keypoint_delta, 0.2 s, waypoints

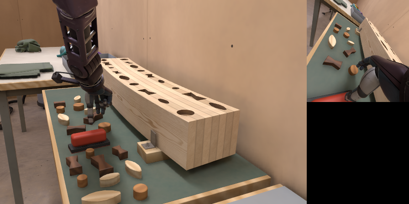R -165 292 767, -1 100 0, 14 0 99, 69, tips 12 -2 104, 20 80 105, 5 80 105, -8 34 55, -18 33 49. Base. Camera 1126, 0 31 95, 100 -1 0

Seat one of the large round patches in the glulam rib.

R503502514487500507514499492t500500500i500500500m500500500r500500500l501500502 B500500500
